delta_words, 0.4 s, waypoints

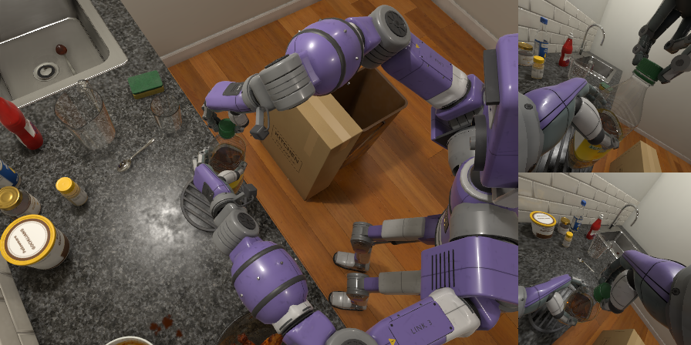R -27 642 396, 0 100 -1, -88 0 48, 26, tips 4 25 123, 24 63 125, 7 69 126, -10 42 57. L -32 766 389, 32 50 80, 93 0 -37, 71, tips 14 -1 124, 20 -87 125, 4 -87 125, -13 -87 122. Camera 947, 6 91 42, 100 -6 0

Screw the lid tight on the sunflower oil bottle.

R right 1 up 1 away 2 cw 4 close 14t522530490i497490497m498481492r500502499 L up 1 ccw 1 close 15t504462495i500522498m501511499r500506499
